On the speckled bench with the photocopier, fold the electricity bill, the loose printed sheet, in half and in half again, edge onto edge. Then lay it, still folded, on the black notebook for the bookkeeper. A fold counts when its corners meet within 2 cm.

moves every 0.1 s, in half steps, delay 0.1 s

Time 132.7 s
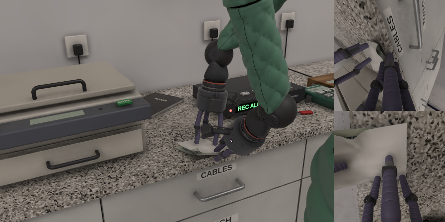C522 R521611462484598490413491549046e590490444 L528611438463573557540568439014e528484385

L500496500500500500493
hold
hold
L502492501
L501488503
L497478505498500499500
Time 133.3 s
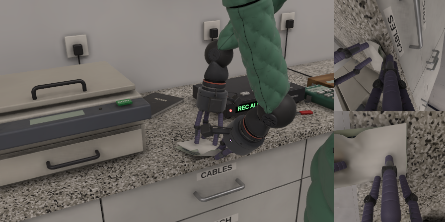C522 R521611462484598490413491549047e590490444 L528611439463573557540568439005e528484384

L495472509496500498500
L493466514493500496500
L492466516488500492500
L487468521481500488500
L486470522475500483500
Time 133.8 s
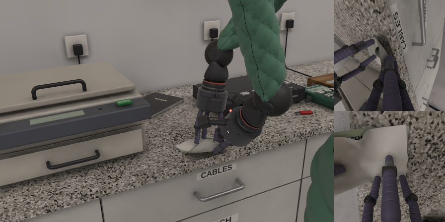C522 R521611462484598490413491549047e590490444 L527606441465577554542564436005e528477383

L487476521474500485500
L492482516480500486500
L498490508487500491500
hold
hold
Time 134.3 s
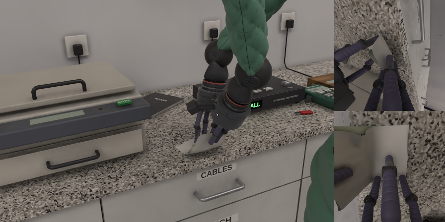C522 R521611462484598490413491549047e590490444 L524602444473586542547550428005e526470384

L502496501
hold
hold
R505500498491498513500 L498494504491500495500
R507498499484498523500 L493492510481500488500
R509498500479500532500 L490490515471500481500
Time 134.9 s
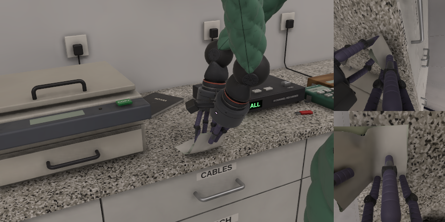C522 R521611462481598488413489548047e592490446 L524602444474588540548548426005e525469385

R509498500478500534500 L490490520468500479500
R509498500479500532500 L490492520466500478500
R509498500480500530500 L490494520468500479500
R509500500482500527500 L491496518468500479500
R507500499487500521500 L489500517468498479500
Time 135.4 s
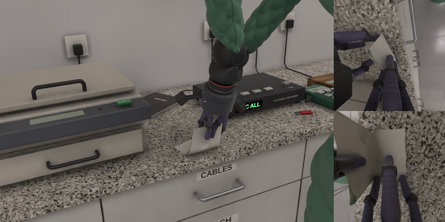C522 R522610462461589476417478551047e600491452 L522600448487597520552524418005e518464396

L489504517466498478500
L493506514464498477500
L496500512468500479500
L500498509475500483500
L500498504486500488500
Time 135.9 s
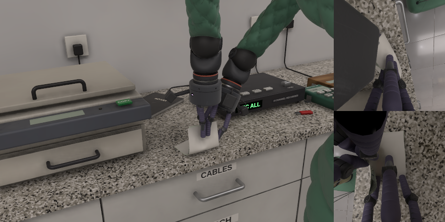C522 R522609463455585472419474552046e602492454 L519601452501600498554497416005e515468403

L502498501
hold
hold
hold
R505500498
R506498501
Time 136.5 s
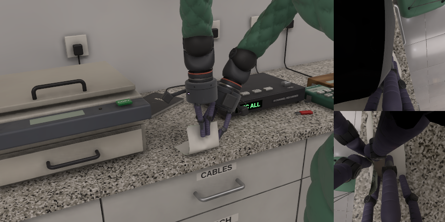C522 R522609463455585472419474552046e602492454 L519601452505600493554492416005e514469404

R512492506
R522484514 L502498501498500499500
R537476523 L498500504491500495500
R550472530501502498503 L495502511484500492500
R554474525502506492500 L492506516474500485500
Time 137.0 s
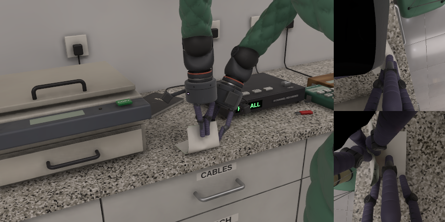C522 R526607465455585472419474552047e606489455 L519601453506599491554489417005e514471406

R552478517504512484507 L489510521466500478500
R542484501505518476500 L489512521462500474500
R535488489507524468509 L487516521460500473500
R529490479507528463500 L488518519460500473500
R527490473509530460504 L490520515462500474500
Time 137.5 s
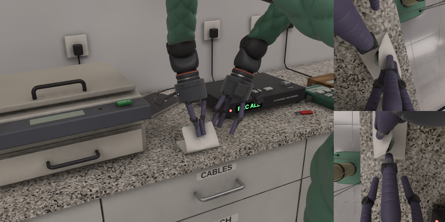C522 R535604467465591479422484560058e608482452 L516604457521592468550461423005e512487416

R526490475509532460500 L494518512467500477500
R527492473509532460504 L495516509473500482500
R527490473509532460500 L500512504481500488500
R525490472509530460506 L499508502488500494500
R514490469509528464500
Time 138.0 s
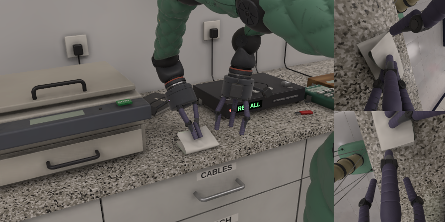C522 R540603462488599489434500575069e602477445 L514608460533580450543440433005e512505423

R496492464508524471510
R465494453505516480500
R439496442502510487508
R421500440
R417506442
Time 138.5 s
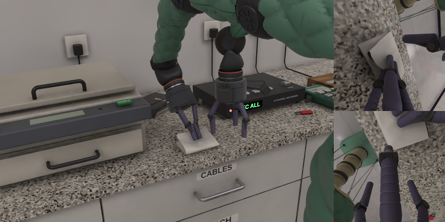C522 R535602453503600494446507584088e591480437 L514608460534579448543438434005e512507423

R431508454
R449508468
R473504482
R488502492
hold
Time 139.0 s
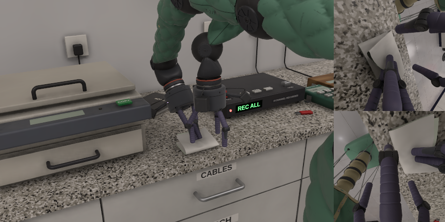C522 R523604446504600494446508584088e583484433 L514608460534579448543438434005e512507423

hold
hold
R500500500500506500500
R497506501500512500500
R492512503500522500500
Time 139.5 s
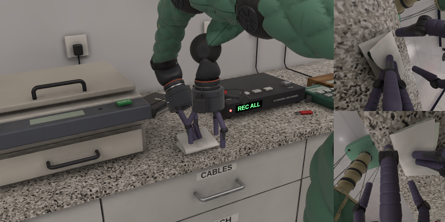C522 R522605446504600493448508585088e583485433 L514608460534579448543438434005e512507423

R489518504500526500500
R492520503500522500500
R495520502502516501500
R500518500
R503516499
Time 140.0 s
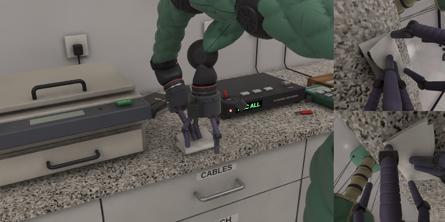C522 R520609447503600493460507591088e581489433 L514608460534579448543438434005e512507423

R503514499
hold
R503504499
hold
R503500499
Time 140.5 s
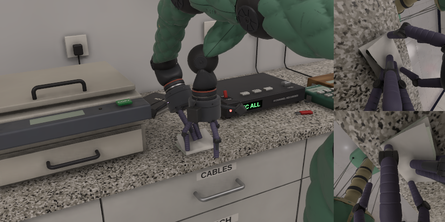C522 R520611447503600494460507592088e581490434 L514608460534579448543438434005e512507423

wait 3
L502492501500500500517
L501486503500500500527
L496478507
L494472512500500500533
L492466516
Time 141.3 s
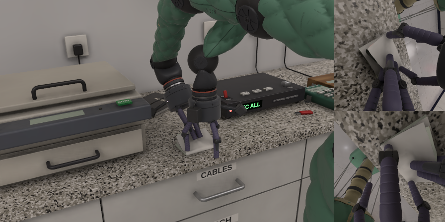C522 R520611447503600494460507592088e581490434 L514606461534579448543438434022e513506423

L490464520
R503500499 L490466520
R503504499 L493472514
R503506499 L496480507
R504508497
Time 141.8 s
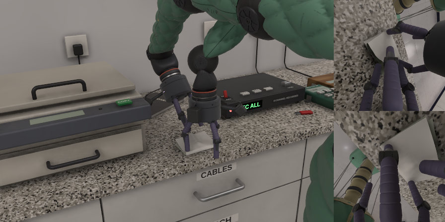C522 R520612447503600494460507592088e581491434 L511601464534579448543438434038e513506424

R504510497
R504510497
hold
hold
hold
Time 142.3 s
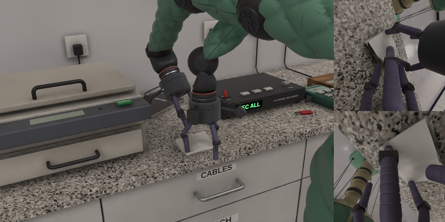C522 R520613447502600494461506592088e580492434 L511600465534578448543438434038e514506424

R506504496
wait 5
L504496497
hold
hold
hold
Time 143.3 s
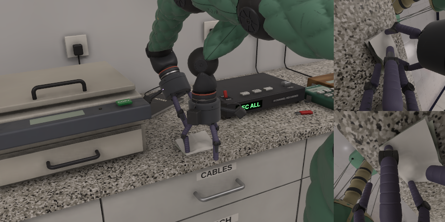C522 R520613447502600494460506592088e580492434 L511600465534578448543438434038e513506424

R506496496498498499500
R506488496498496499497
R507476495
R504466497498496499470
R500460504
R496462512500498500460
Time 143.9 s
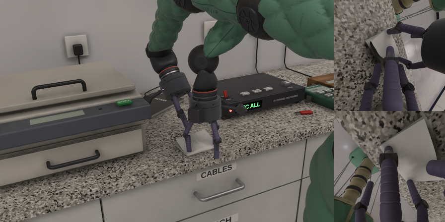C522 R520610447503600493459507591067e581489433 L511600465534578448543438434038e513506424

R495474515500500500473
R494486517
hold
hold
R502496501
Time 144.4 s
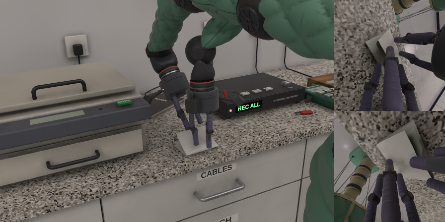C522 R519606450503600493458507591032e582489434 L511600465534578448543438434038e513506424

hold
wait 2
R503500499
R503504499
R503512499
R503518499
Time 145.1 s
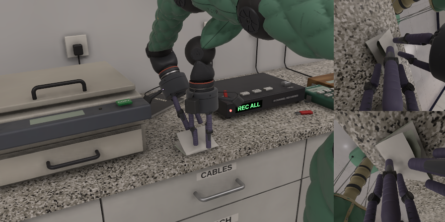C522 R519607450503600493458507591032e581489434 L511600465534578448543438434038e513506424

R503520499
R503518499
R504516497
R504514497
R504510497
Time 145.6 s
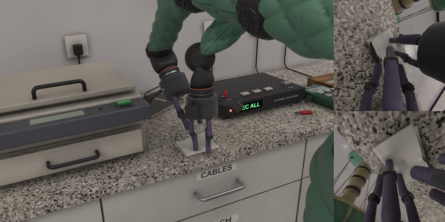C522 R519611450503600493458507591031e581492435 L511600465534578448543438434038e513506424

R504508497
R504506497
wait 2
R504498497
R504490497500500500503
R504478497
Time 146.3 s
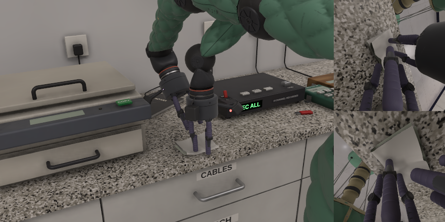C522 R519611450503600494458507591031e580492435 L511600465534578448543438434038e513506424

R504468496500500500520
R506464492
R508470488500500500538
R509482487
R509492487
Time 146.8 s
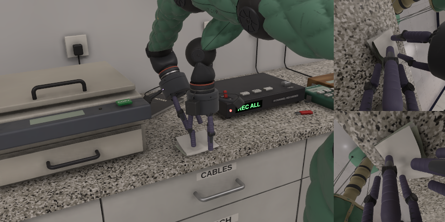C522 R519606449503600494458507591065e582488433 L511600465534578448543438434038e513506424

hold
hold
hold
hold
R502500496
R502506496499500502497
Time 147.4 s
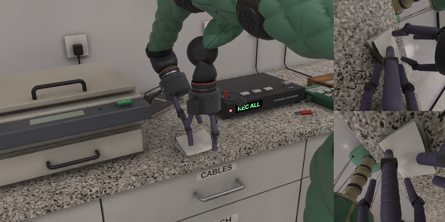C522 R520606447503600494459507591070e582487433 L511600465534578448543438434038e513506424

R501512494
R501518494
R501520494500500500500
R501518494
R502516496
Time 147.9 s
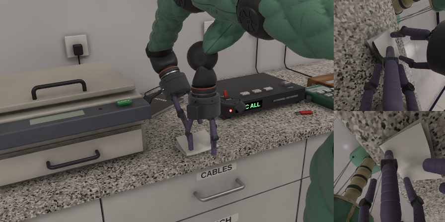C522 R520610446503600493458507591066e581490433 L511600465534578448543438434038e513506424

R501512498
R503510499
R503510499
R504510497
R504510497
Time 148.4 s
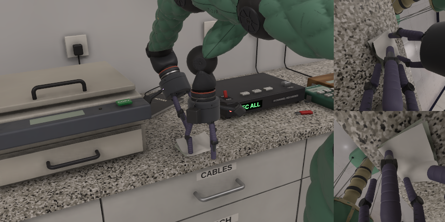C522 R519612446503600494459507591067e580491433 L511600464534579448543438434038e513506424

hold
hold
R504506497
R505500498498498499497
R505492498498498499497
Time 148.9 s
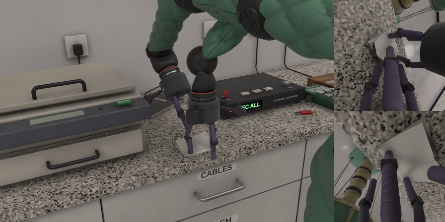C522 R519612446503600494459507591067e580491433 L511600465534578448543438434038e513506424

R509482500498500499494
R514470503
R521460508499500502484
R522458518500496509500
R522464527502494519485
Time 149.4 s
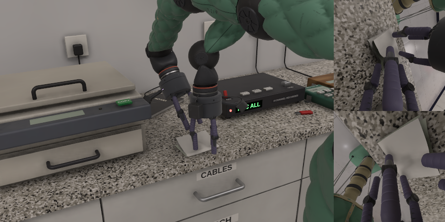C522 R522607448502600493458507590051e583487434 L511600465534578448543438434038e513506424

R521474538503492529500
R519482546504488536478
R519486550504486540500
R517486551505486543480
R517486551505486543500
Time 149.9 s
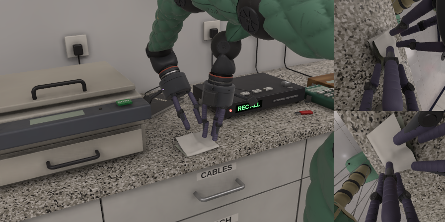C522 R525603456479598495451494587014e595480441 L511600465534578448543438434038e513506424

R515484550506488541486
R514486543505490534500
R512490533504492527500e536498536
R508492520
R506496510
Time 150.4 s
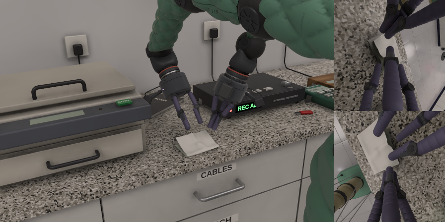C522 R527602465458590496448479583002e605478448 L511600465534579448543438434038e513506424

hold
hold
hold
R494500499 L503486499505500503497
R487504500 L502472501512500508494
R475510501 L499448502522500514500
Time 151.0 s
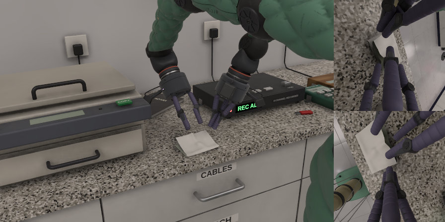C522 R527602465457590496448479583002e605478448 L511599465534579449543439434038e513503423

R470516501 L498430504529500519492
R473524500 L496424503534500522500
R481528502 L498428499537500525500
R490530502 L496444494538500526500
R495528502 L499456488540500527500
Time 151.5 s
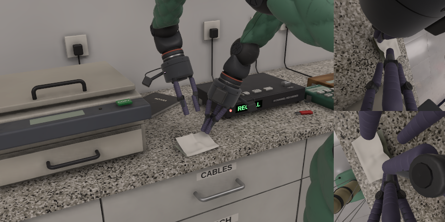C522 R522606466457590496448479583002e600484449 L510587465521592467550461423030e514479412

R498522504 L497466483540500527500
R499518502 L498470481542500528503
R502514501 L502478470542500528500
L507486459542500528511
R506504496 L515498443539500524500
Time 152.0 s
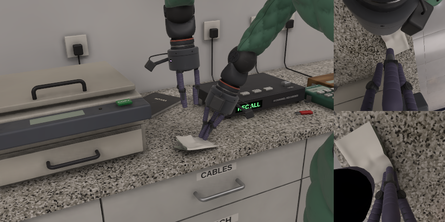C522 R521611466457590496448479583002e599488450 L509581461503600495555495416038e516461397

R509502491502498501500 L521506432536500523500
R512502486500496500500 L525510428532500521508
R517502480500494500500 L528512431528500516500
R519502476500492500500 L530514437526502515500
R521502472500492500500 L528516440524500514506
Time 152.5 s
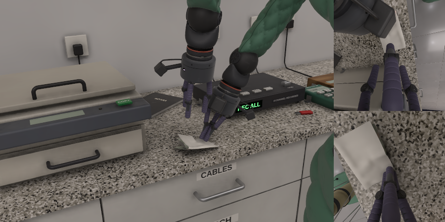C522 R522611465456590495446478582002e599487449 L513583448487597519553523418049e518453384

R522502471500490500500 L532522445523500516500
R523502467498490499500 L540528448522500514500
R526502466498490499500 L547534452524500514505
R527502464498490499500 L556540452525500517500
R528502463500488500500 L564548449527498518500
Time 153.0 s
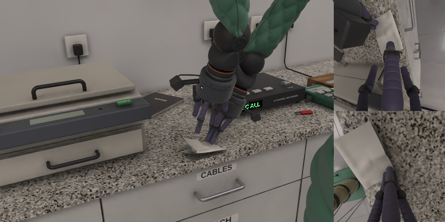C522 R526611460457590493441478578002e601485449 L519589438478591534550541424060e524458375

R528502463500488500500 L574556446529500519505
R523502467500490500500 L580562444532500521500
R519502476498492499500 L580560444533500519500
L569550452528500516503
L552534464521500511500
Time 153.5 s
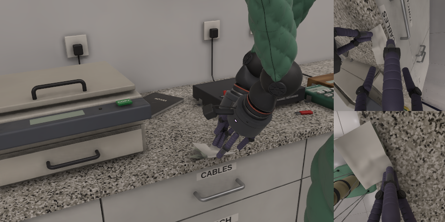C522 R530611454457590490436478574002e603484447 L533601427465579551543562434067e532473375

R505502494 L530518480512500506500
hold
hold
hold
hold
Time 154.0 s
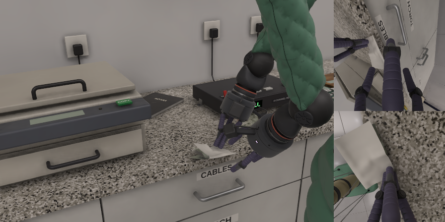C522 R530611454457590489436478574002e603484447 L538605423463573557541568439068e534478376

hold
hold
L501498498
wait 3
L496502504500500500503
L487508512500500500508e486512515
L476516521
L466522528500500500512
L461524532
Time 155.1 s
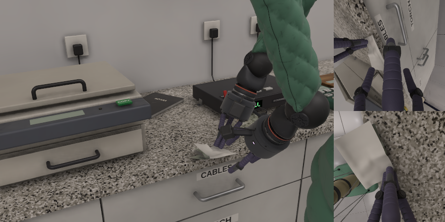C522 R530611454457590489436478574002e603484447 L536607426463573557541568439080e531480378

L462522535
L467516535
L472512537
L476508535
L478508534499500502496
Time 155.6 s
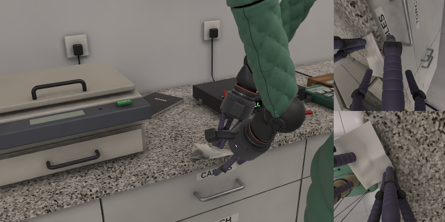C522 R530611454457590489436479574002e603484447 L528611433463573557541568439080e527484381

L482504527
L486500522500500500490
L493494514
L497490505500500500472
L504490497
